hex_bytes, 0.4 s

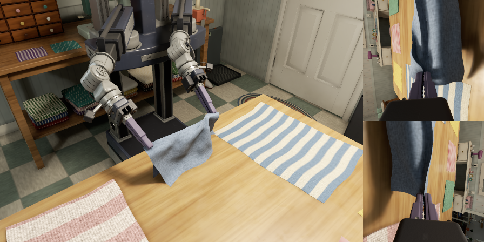R -88 498 561, 64 55 -54, 31 -83 -47, 2. L 99 497 722, 45 54 -71, -41 83 37, 2. Camera 1417, 0 60 80, 100 -1 0

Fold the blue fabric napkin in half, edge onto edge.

9617784D0681934749FFF79B90E37F9D870576CEE6
